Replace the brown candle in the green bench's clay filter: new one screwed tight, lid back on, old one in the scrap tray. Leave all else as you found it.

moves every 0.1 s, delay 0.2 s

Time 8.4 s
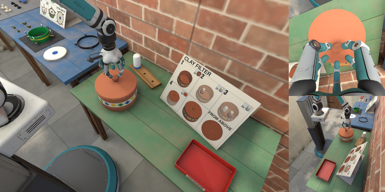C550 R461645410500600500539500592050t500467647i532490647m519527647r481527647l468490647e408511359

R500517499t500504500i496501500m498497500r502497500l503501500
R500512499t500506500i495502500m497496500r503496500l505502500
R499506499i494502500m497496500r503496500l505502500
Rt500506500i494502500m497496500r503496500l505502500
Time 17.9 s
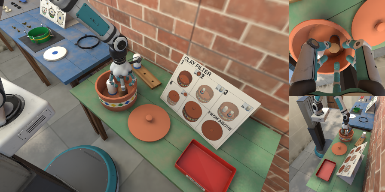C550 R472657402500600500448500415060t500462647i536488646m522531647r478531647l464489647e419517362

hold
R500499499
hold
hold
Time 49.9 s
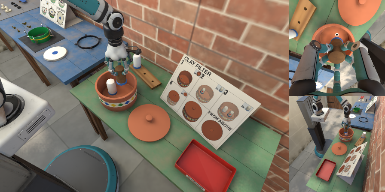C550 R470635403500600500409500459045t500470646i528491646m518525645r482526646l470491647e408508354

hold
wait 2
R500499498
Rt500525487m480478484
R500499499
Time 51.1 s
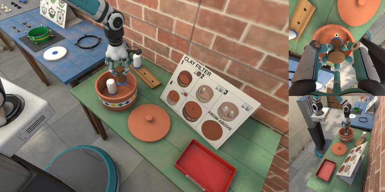C550 R471635402501600498409500459045t500470646i528491646m518525645r482526646l470491647e408508354

R534499463490500491500
R536501461489500491500
R537505462489500491500
R538508463490500491500
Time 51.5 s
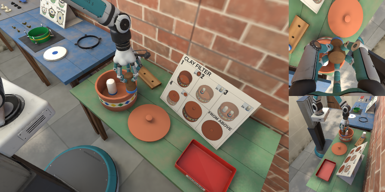C550 R484634389510599487408504461045t500470646i528491646m518525645r482526646l470491647e411509352

R537509464490500491500t500525486i466506480m481478484r518466477l536513477
R535509464490500491500
R534510463491501492500
R534512462491501492500
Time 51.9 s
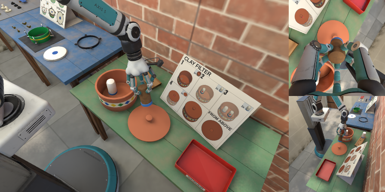C550 R501638372522594472409509460045t500470646i528491646m518525645r482526646l470491647e419513352

R533514462491500492500
R532515463491500492500
R532516461492500492500
R533516460492500492500
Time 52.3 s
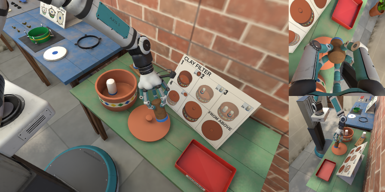C550 R516643356531586460410513459045t500470646i528491646m518525645r482526646l470491647e428519352

R534515461492500493500
R534515463492500493500
R534514463492500493500
R534513462492500493500
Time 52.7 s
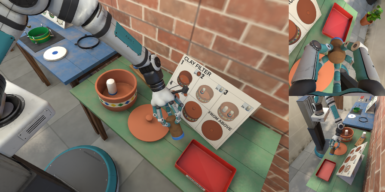C550 R531650338539577450411517458045t500470646i528491646m518525645r482526646l470491647e439528349

R535513462493500493500
R535514463494500493500
R533512464494500493500
R529510467494499494500
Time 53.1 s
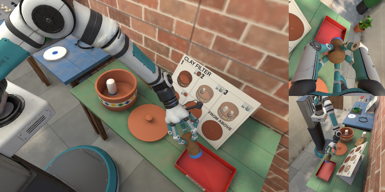C550 R546656321545567441412521456045t500470646i528491646m518525645r482526646l470491647e450539344

R524509473495499495500
R519508478496500496500
R513506484497500496500i467506481m482479485r517466477
R508504490498500497500
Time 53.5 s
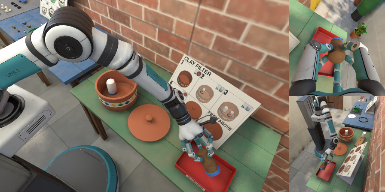C550 R559662307550559436414524454045t500470646i528491646m518525645r483526646l470491647e458551339

R503501495
R500499498499500499500
hold
hold
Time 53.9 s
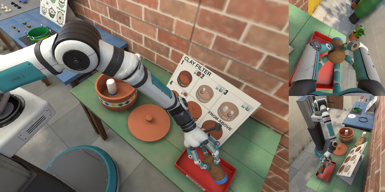C550 R564664302552555434415525454045t500470646i528491646m518525645r482526646l470491647e460557337

hold
hold
R498498500
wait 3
R498506499
R498514499
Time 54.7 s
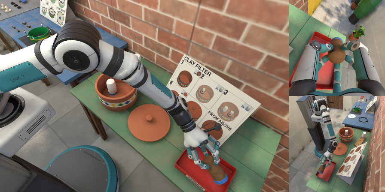C550 R564664302552554434415525454045t500470646i528491646m518525645r482526646l470491647e460557337

R498522500
R499524500
R499521500
R499515500
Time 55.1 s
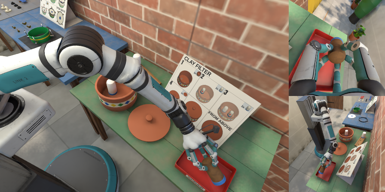C550 R564670302552554434415525454045t500470646i528491646m518525645r482526646l470492647e462561337

R498511501
R498509500t499519490i475505487m486484490r514473484l529509484
R499504500t500507497i491502496m495494497r505490496l511503496
Rt500499500i500500501m500500501r500500501l500500501
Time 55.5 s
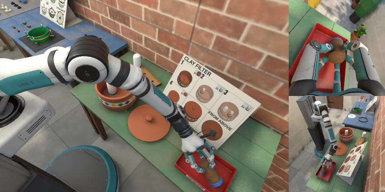C550 R564678302552554434415525454045t500470646i528491646m518525645r482526646l470492647e463568337

R498499500i501500500m500501500r500501500l500501500
Rl500500499
Rt500500499i500500499m500500499r500500499l500500499
Rt500498499i502499499m501502499r499501499l498500499
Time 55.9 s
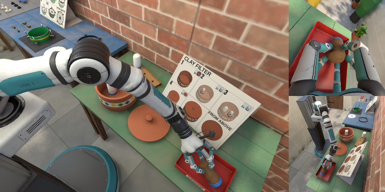C550 R564680302552554434415525454049t500467646i530491647m519526646r481527648l468491648e464569338

Rt500493500i508497500m505506500r495505499l493498499
Rt500489501i511496500m508510501r492509499l489496499
Rt500488501i512496501m508511502r492509500l489495500
Rt500488500i511496500m508510501r493509500l490496500
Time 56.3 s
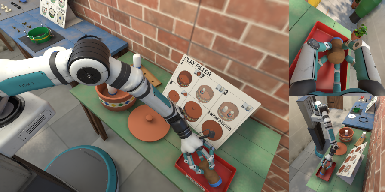C550 R564680302552554434415525454058t500463646i535489646m521530645r478531646l463490647e464569338

Rt500489500i511496500m507510500r494509500l491496500
Rt500492500i509497500m506507500r495508500l492497500
Rm503504500r496505500l496498500
Rm501501500r499502500l498499500
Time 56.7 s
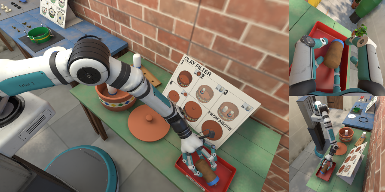C550 R564680302552554434415525454088t500448646i548484646m531542646r469542646l450484647e464569338

Rr500499500
hold
Rr501498500l501500500
hold
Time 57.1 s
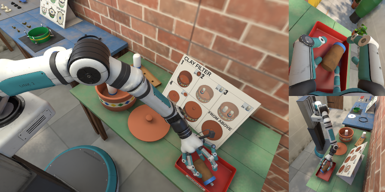C550 R564680302552554434415525454095t500445646i552483647m532545646r466546647l446483647e464569338

Rr502498500
Rr502497500l502501500
R499497499
R499489500
R498480501501500500500t500502500i498500500m499499500r500499500l500501500
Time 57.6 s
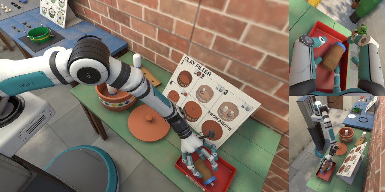C550 R564680302552554434415525454095t500445646i552483647m532545646r467545647l446482647e464569338

R494468507503501500500t500505500i495502500m497496500
R490461515505502501500t500508500i492503500m495493500r499500500
R485465528507503502500t500510500i490503500m494491500
R480475539508503502500t500511500i489503500m493491500
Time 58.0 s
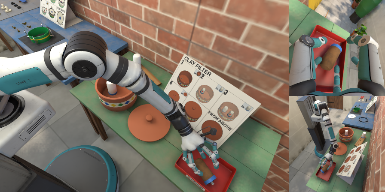C550 R563672303552555435415526455092t500447646i550484647m532544646r468545647l446483647e462562338

R477485545508502503500t500503499i495501499m497496499r504494499l507502499
R477491548508502504500t500510497i484505495m490487495r514482496l522507496
R478495551507502504500t500502500i498501500m499499500r501499500l502500500
R478496552507502503500t500502501i500500501m500500501r499501501l499499501
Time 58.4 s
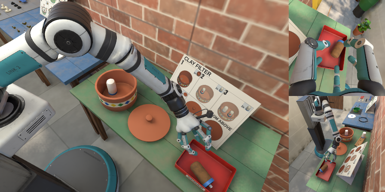C550 R555661319548564440413529461076t500459646i540487646m525534646r468544646l448483647e455548344

R478496551507502503500r498502502l497499502
R478495549507502504500r503497501l504501501
R477495548507502504500r503496500
R477495547507502504500r503496500l505502500
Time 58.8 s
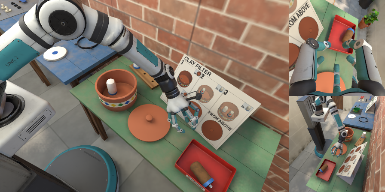C550 R546659342544572446410529466068t500461646i536488646m523531646r472539647l454485647e450543353

R477495547507502504500r503495500l505502500
R476495547507502504500t500506498i491503497m495493497r506492497l510503497
R476494547508503504500t500514495i480507493m488483493r512484493l520506493
R476493547509503505500t500498501i502500501m501501501r500500501l501500500
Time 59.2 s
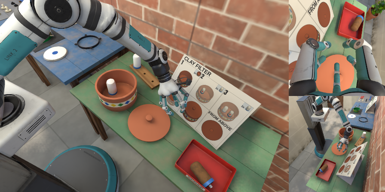C550 R537658363538579452408527471063t500462646i536488646m523532646r475534647l460487647e445540361

R477493549509503505500
R477493550509503505500i512496504r494508503
R477494550509504505500
R477494549509504505500r499501500
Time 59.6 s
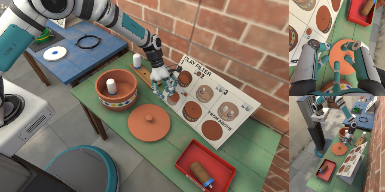C550 R527656385531587461405524478054t500464646i532490645m520527645r480528646l467489645e439538368

R478495547508503505500
R479497546508503505500
R478499546508503505500
R477500546508503505500
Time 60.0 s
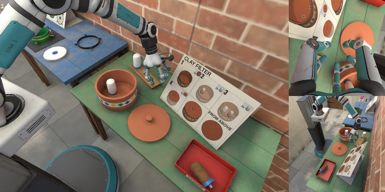C550 R517654408523593471403520486062t500461647i537488647m523531646r477531647l464488646e436538374

R478501548507503505500
R479503550507502505500
R480504551507502505500
R480504551506502504500
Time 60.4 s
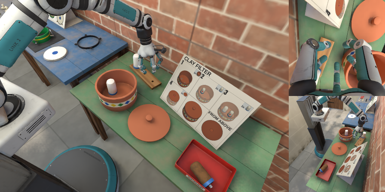C550 R508654429515597480401514493062t500461647i537488647m523531646r477531647l464488646e433542381

R479505549506502504500
R478505546507502505500
R479505543507502505500
R481504539506502504500
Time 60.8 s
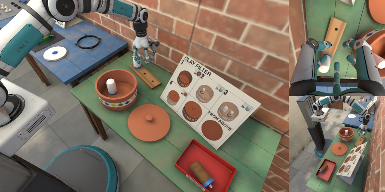C550 R499656452508599489400508497062t500461647i537488647m523531646r477531647l464488646e432552390

R484503532505502503500
R487501525504502503500
R491500517
R494500511502501501500
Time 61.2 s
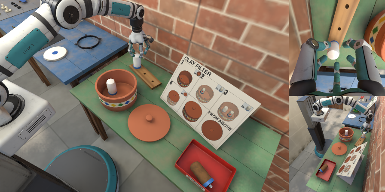C550 R491659470502600497400502500062t500461647i537488647m523531646r477531647l464488646e430562396

R497500505
hold
hold
hold
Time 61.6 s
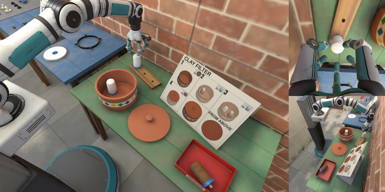C550 R488659476500600499400500502062t500461647i537488647m523531646r477531647l464488646e429566398

hold
hold
R501499498
hold
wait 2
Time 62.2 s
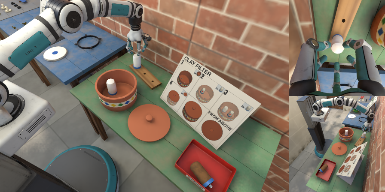C550 R488659476500600500400500502062t500461647i537488647m523531646r477531647l464488646e429566398

R499507497t500501500i499500500m500499500r501499500
R499516496
R499522496
R500522497t500502500i498501500m499499500r501499500l501501500
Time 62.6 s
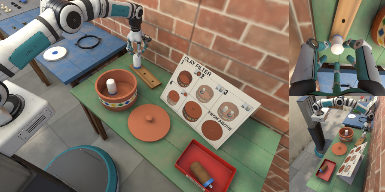C550 R488662476500600500400500502061t500461647i536488647m523531646r477531647l464488646e429567398

R500518497t500506500i495502500m497497500r503496500l504502500
R500511497m497497500
R499504498t500506500i495502500m497496500r503496500l504501500
Rt500506500i495501500m497496500r500501500l504501500
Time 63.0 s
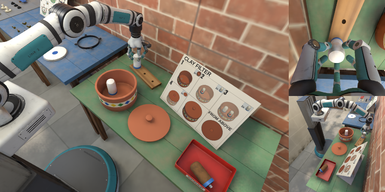C550 R488670475500600500400500502055t500466647i533489647m521529646r479529647l466489646e430571399

Rt500501500i495501500m497496500r499501500l500499500
Ri495501500m500499500
Rt500508497i492502497m496493497r506491497l509502497
Rt500519492i480507490m488482490r514480490l523508490
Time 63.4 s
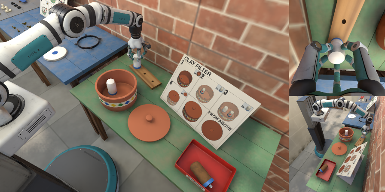C550 R488671475500600500400500502050t500468647i529491647m519526647r479529647l467489647e430572399

R500498499t500527486i469510480m480473481r521471481l534511481
R500496500t500528484i467511477m479471478r522469478l536512478
R500489500t500527485i467510478m479472479l535511479
R499483499i468510479
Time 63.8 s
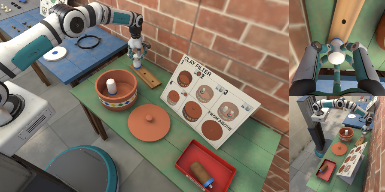C550 R488671475500600500400500502046t500471646i527492646m518524646r481528646l469490646e430572399

R499478499r521468478
R499477499
R500481499
R501486499
